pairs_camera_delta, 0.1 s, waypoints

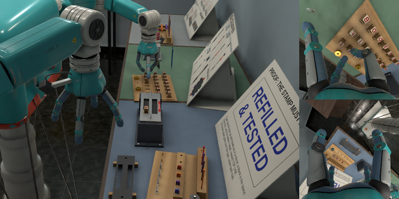R -138 44 781, -5 87 49, 9 -49 87, 126, tips 0 -73 123, 72 0 123, 0 72 123, -72 0 123. L -11 -128 1489, -5 87 49, 100 0 9, 15, tips 0 14 123, 92 0 112, 0 -14 123, -93 0 111. Base. Camera 678, 5 -87 -49

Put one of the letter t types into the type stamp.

R: position x=+0 y=+0 z=+0 rotation rx=+0.0 ry=+0.0 rz=-0.1 | L: position x=-1 y=+8 z=+4 rotation rx=-0.5 ry=+0.9 rz=+0.0 grip=+1 thumb thumb_x=+0 thumb_y=+0 thumb_z=+0 index index_x=+3 index_y=+0 index_z=-3 middle middle_x=+0 middle_y=+1 middle_z=+0 ring ring_x=-3 ring_y=+0 ring_z=-3 | base forward=+0 left=+0 turn_left=+0.0
